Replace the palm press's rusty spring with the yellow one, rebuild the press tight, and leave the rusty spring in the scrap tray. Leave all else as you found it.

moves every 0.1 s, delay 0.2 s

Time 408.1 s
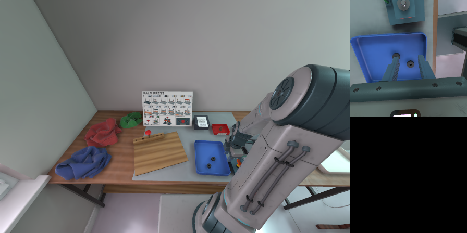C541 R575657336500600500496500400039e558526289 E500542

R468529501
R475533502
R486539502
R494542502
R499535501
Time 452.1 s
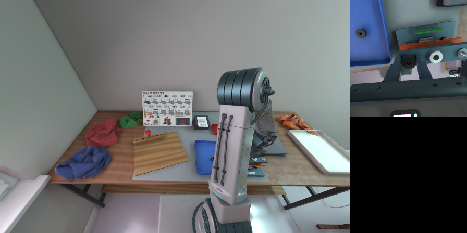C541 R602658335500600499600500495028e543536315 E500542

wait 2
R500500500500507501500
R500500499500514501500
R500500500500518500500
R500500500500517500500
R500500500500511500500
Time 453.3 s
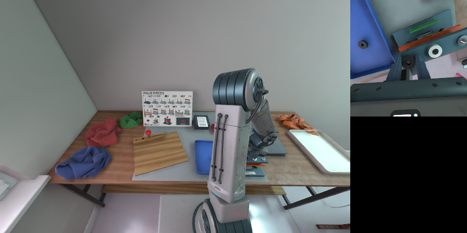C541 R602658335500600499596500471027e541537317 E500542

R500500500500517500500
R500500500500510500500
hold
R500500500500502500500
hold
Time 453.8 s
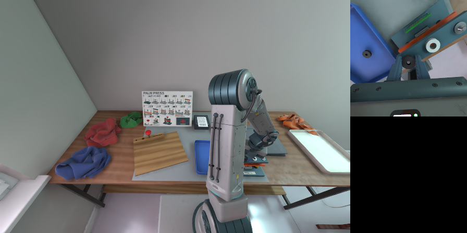C541 R602658335500600500586500450026e539539319 E500542

hold
R500500500500507500500
R500500500500512500500
R500500500500515500500
R500500500500515500500
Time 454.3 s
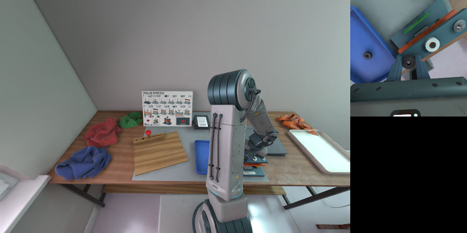C541 R602658335500600500583500445026e539539320 E500542

R500500500500511500500
hold
hold
R500500500500507500500
R500500500500513500500
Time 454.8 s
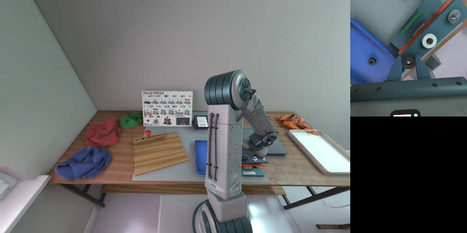C541 R602658335499600500574500433026e537541321 E500542

R500500500500516500500
R500500500500516500500
R500500500500511500500
hold
hold
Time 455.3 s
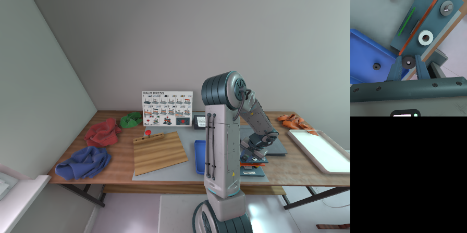C541 R602658335499600500560500420026e536542323 E500542

R499500500500502500514
R499500500500502500513
hold
hold
hold
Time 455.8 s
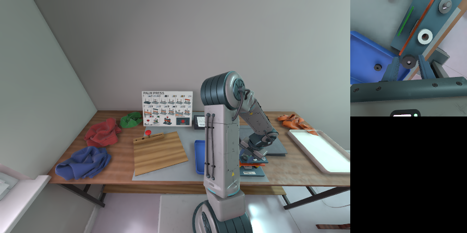C541 R602658335499600500558500419039e535542323 E500542

hold
R500495500
R500490500500499500500
R500483500500492500500
R500480500500481500500
R496481502500466500500
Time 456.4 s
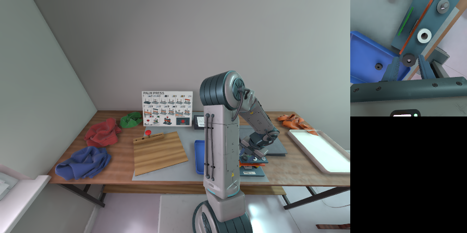C541 R602655335499600500559500419039e535541322 E500542

R491486503500453500500
R485492506500446500500
R481498508500445500500
R479501509500445500500
R478501509500445500500
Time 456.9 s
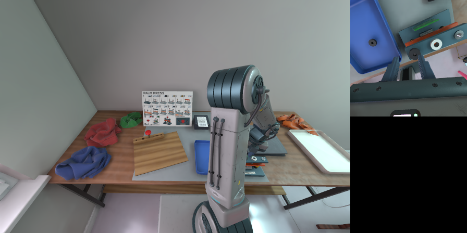C541 R597648337500600500597500478039e536533310 E500542

R478500509500445500500
R477500509500446500500
R477500509500446501500
R478501508500445501500
R479502508500445500500
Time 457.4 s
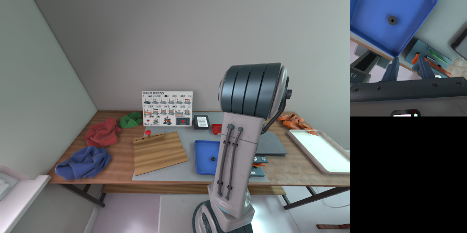C541 R586648342501600500574500568039e538528300 E500542

R480505507500445500500
R482510507500445500500
R485514506500446500500
R486517505500446500500
R486519505500445501500
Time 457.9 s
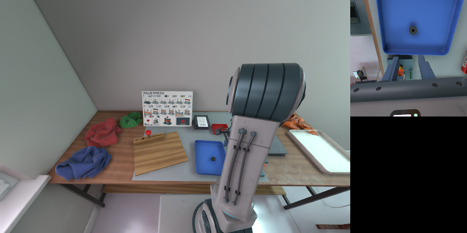C541 R576651345501600500485500599039e540527297 E500542

R487520505500445501500
R487519505500445500500
R488519504500445500500
R489519503500445500500
R493521503500445500500
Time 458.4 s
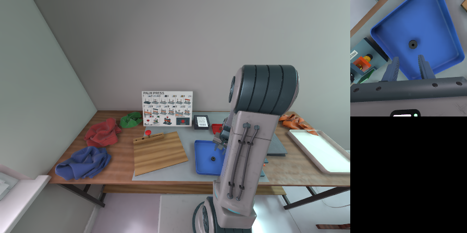C541 R569661348500600500410500544039e544530303 E500542

R496523502500445500500
R498524500500445500500
R499522499500445500500
R499516499500445500500
R500510500500445500500
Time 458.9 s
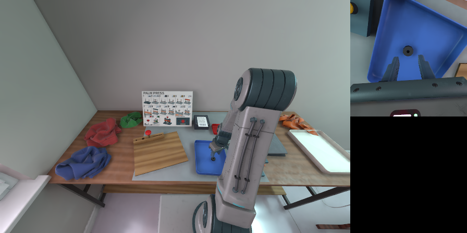C541 R566672348500600500413500451039e552534310 E500542

R501512501500445500500
R501516501500449500500
R500519501500467501500
R500518500
R501516500501498500500
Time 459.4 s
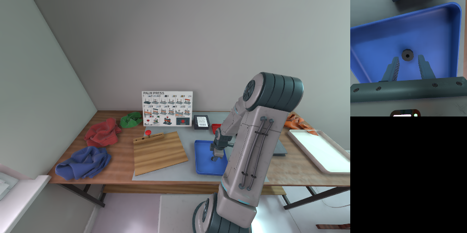C541 R566680349500600500488500401039e562539315 E500542

R500513500
R500510500
R500507500
hold
hold
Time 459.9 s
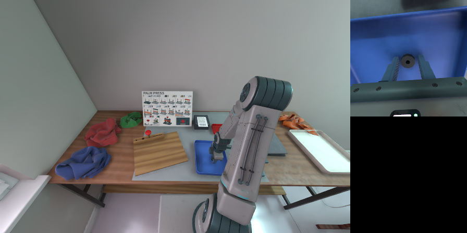C541 R566687349500600501493501400039e564544321 E500542

R499501499500500500461
hold
hold
R500501500
hold
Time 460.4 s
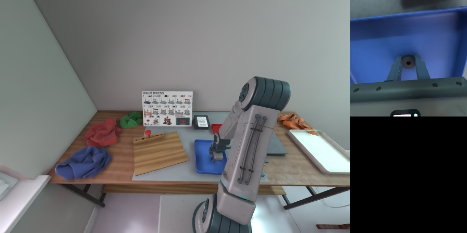C541 R566687349500600500493500400026e564544322 E500542

hold
R500490500
R500478500
R500466499
R500460499
R505458499e493476463
R511459498499499500500
R520463496499496500500
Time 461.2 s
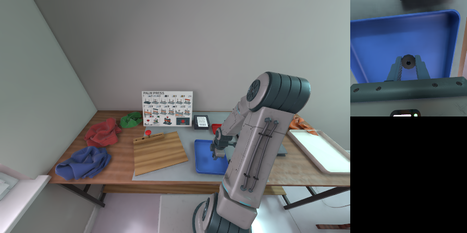C541 R566675348500600501493501400026e563537311 E500542

R527467495500493500500
R531470493500492501500
R533472493500493500500
R535475492500493500500
R536478492500492500500
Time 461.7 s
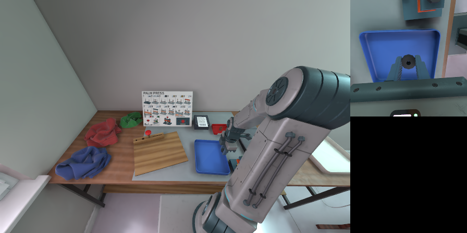C541 R577657346500600500501500400026e562529294 E500542

R539484491500492500500
R542491491500493500500
R544497490500494500500
R545500489499494500500
R545501489500494499500
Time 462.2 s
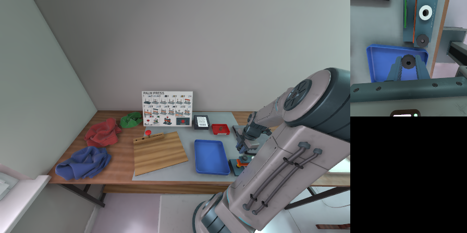C541 R596647342499600501514501401026e565527287 E500542

R545500490500493499500
R544500490500493499500
R542500490500494500500
R534500492500495500500
R523499495
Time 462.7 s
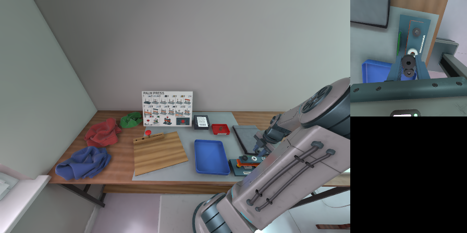C541 R619647337500600500525500403026e575531286 E500542

R511500498500498499500
R504500499
hold
hold
R500504501
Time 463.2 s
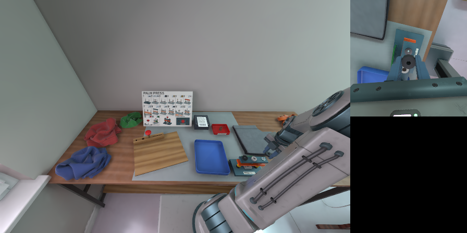C541 R629647335500600500530500405026e581533286 E500542

R500509501
R500512501
R499512500
R499510500
R500508500
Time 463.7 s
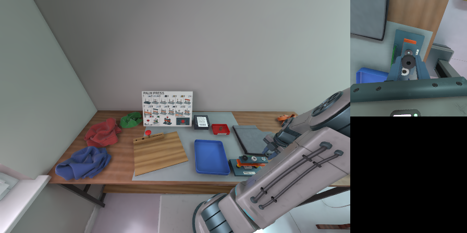C541 R629650335500600500530500405026e582534287 E500542

R501506500
R500504500
hold
hold
hold
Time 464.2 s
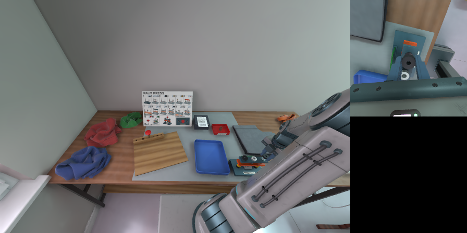C541 R629654335500600500530500405026e584535288 E500542

hold
R501500500
R501501499
R500502499
R500503499
R500503500
R500503501
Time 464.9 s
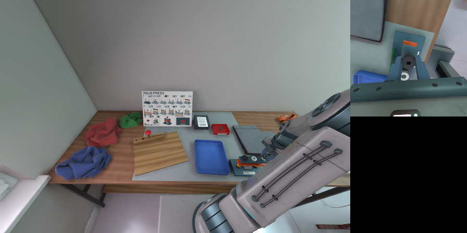C541 R629654335500600500530500405026e584536288 E500542

R500503501
R500503500
R500503500
hold
hold
